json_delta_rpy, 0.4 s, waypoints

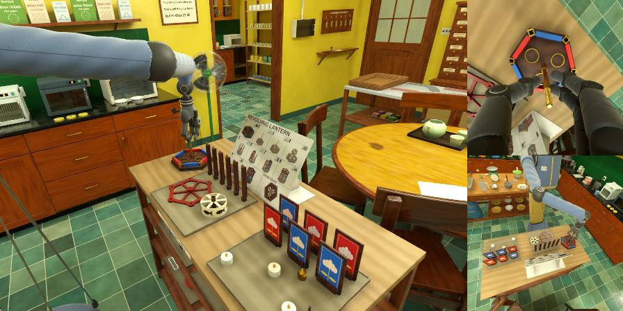R 886 79 139, 2 5 -100, 83 55 4, 16, tips 0 -20 176, 15 19 178, -15 18 178. Base. Camera 307 -1088 679, 52 72 -45, 80 -60 -5

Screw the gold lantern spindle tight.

{"arm": {"position": {"x": 3.9, "y": 6.7, "z": 1.9}, "rotation": {"roll": -2.5, "pitch": 1.0, "yaw": 45.5}, "grip": 0.11, "thumb": {"thumb_x": 0.0, "thumb_y": 0.1, "thumb_z": 0.0}, "index": {"index_x": 0.0, "index_y": -0.2, "index_z": 0.0}, "middle": {"middle_x": 0.0, "middle_y": -0.5, "middle_z": 0.0}}, "base": {"forward": 0.0, "left": -0.1, "turn_left": 0.0}}
